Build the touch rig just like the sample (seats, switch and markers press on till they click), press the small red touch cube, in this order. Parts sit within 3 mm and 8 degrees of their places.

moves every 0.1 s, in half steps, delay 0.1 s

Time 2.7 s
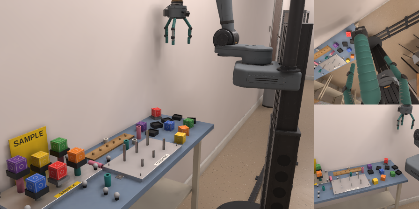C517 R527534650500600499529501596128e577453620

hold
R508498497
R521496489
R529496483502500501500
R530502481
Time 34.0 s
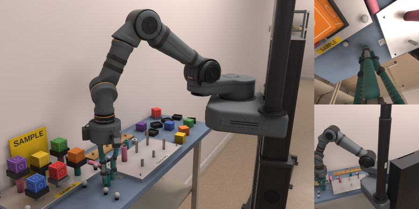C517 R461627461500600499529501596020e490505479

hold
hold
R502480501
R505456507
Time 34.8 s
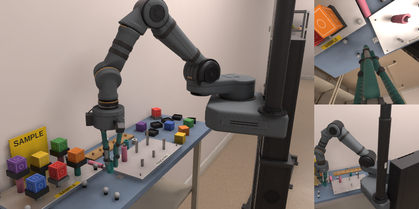C517 R466612468499600499529502596020e501491488

R565468581
R566480582
R568488584
R565492581
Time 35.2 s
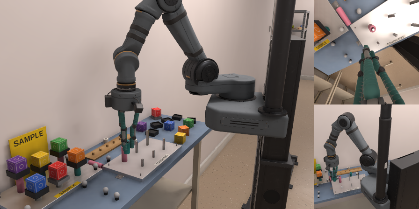C517 R479606485499600499529502596020e511482500

R548496558
R529500534
R517502520
R514502520e503498527
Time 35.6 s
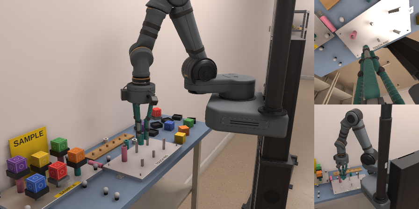C517 R488605497500600499529501596020e515479506

R514500523e503500542
R519500524e507502549
R520500520e510500543
R521500521e512500537
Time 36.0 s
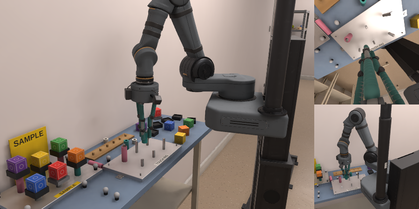C517 R492605502499600500529500596020e517479515

R528500535e519500548
R537500549e528500559
R545498555e535502563
R554498563e547502571
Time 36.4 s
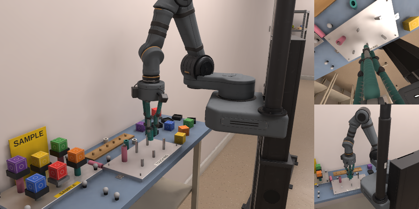C517 R499605511499600500529500596020e523479527

R558502570e553504573
R546512554e534510549
R526520531e505514518
R508518509500498497500e495508503
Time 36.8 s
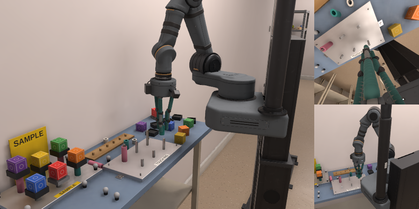C517 R509607523499600499529501596020e530480537

R500510500e497508503
Re500506500
hold
hold
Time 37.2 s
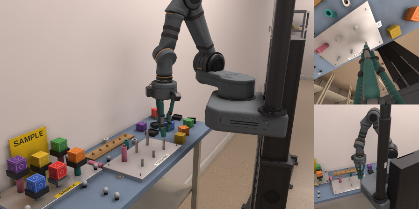C517 R509608523500600499528501596020e530481537

hold
R500506503
R503512505
R503514503
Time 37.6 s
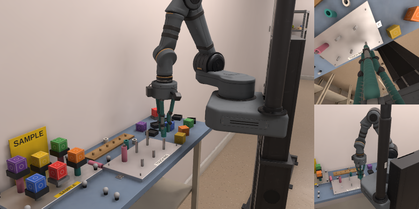C517 R509609523500600500528500596020e529482537

R500516500e493512499
R500522500
R502530501
R500540500
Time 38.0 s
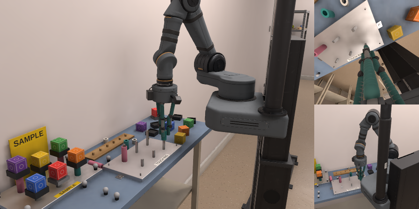C517 R509615524500600499528501596020e526485535

R500546500
R502540501
R500528500
R500512500
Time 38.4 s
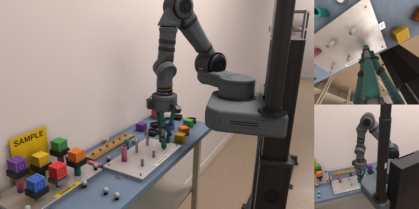C517 R509623524500600500528500596020e519491531

hold
R500502500
hold
R500502500500500500511
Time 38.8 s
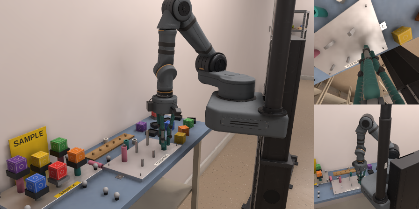C517 R509623524500600500528500596020e519492530

hold
hold
hold
R500498500
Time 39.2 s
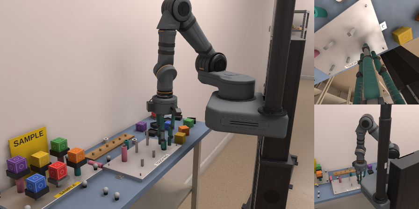C517 R509624524500600500528500596031e519492530

hold
hold
hold
R500482500
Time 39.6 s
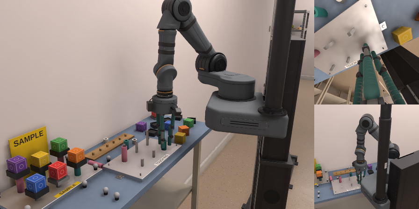C517 R509623524500600500528500596031e519492531

R497462500500500500503
R490438502500496500500
R479424506500492500500
R451434513501488498500
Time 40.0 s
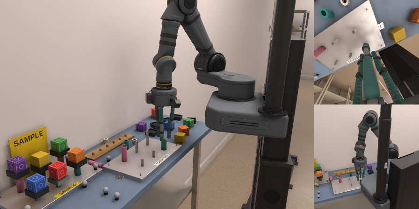C517 R507611524500600499525501597034e527483537

R426454517501482498500e514506539
R408474520501480498500
R405488523502478501500
R401504519502478501500
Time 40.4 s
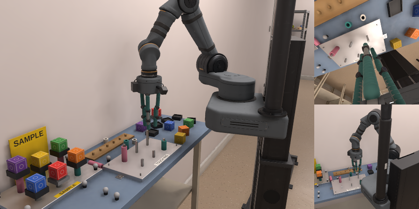C517 R489604528501600499511501599034e524485542

R403520519502480501500
R418540518502480501500
R436554515500484503500
R464554508500490503500
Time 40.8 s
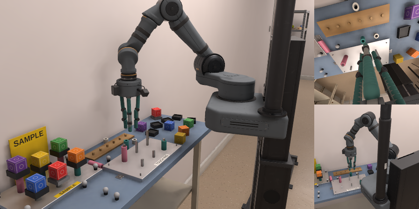C517 R470613531502600499496501600034e509494542

R485544502500494503500
R497526500
R500510500
hold
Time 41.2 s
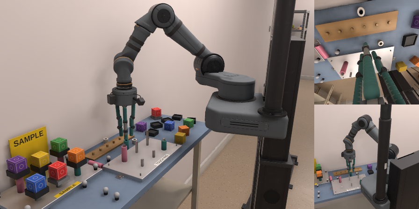C517 R469618531501600499494501600034e505498541

hold
R500512500
R500524500
R500534500
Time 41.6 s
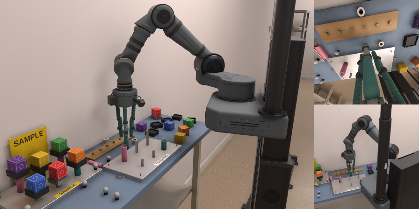C517 R469621531501600499495501600034e504500541

R500536500500500500493
R500530500
R498520499
R500510500
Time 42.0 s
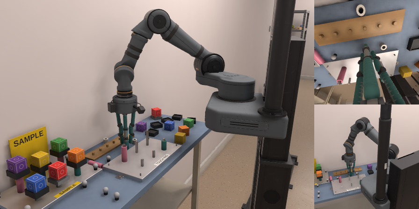C517 R469627531501600500495501600027e500504540

hold
hold
R501498498500500500473
hold
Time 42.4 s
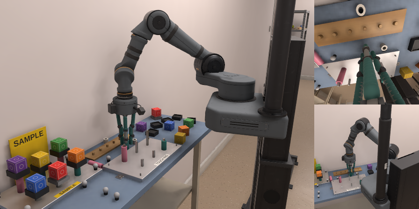C517 R469627531501600499495501600027e500504540

R500500500
hold
hold
hold
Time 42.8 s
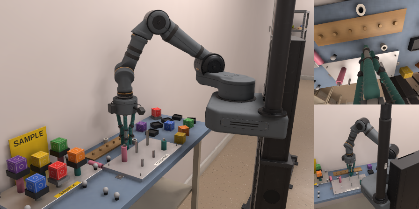C517 R469627531501600499495501600020e500504540

hold
hold
hold
hold
R500484500
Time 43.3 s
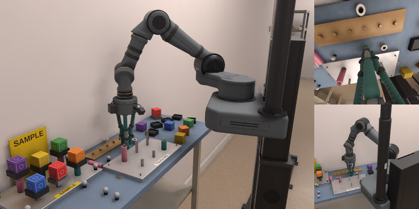C517 R469627531501600499495501600020e500504540

R501464498
R507442492
R513428485
R525426469
